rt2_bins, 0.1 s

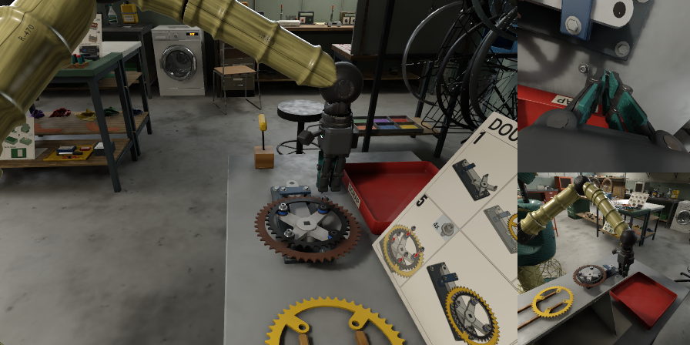R 735 -494 911, 0 0 -100, 81 59 0, 8. Base. Camera 75 -714 1312, 74 47 -48, 53 -85 0

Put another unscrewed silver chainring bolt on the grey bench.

0 128 128 127 128 128 128 242 128 128 128
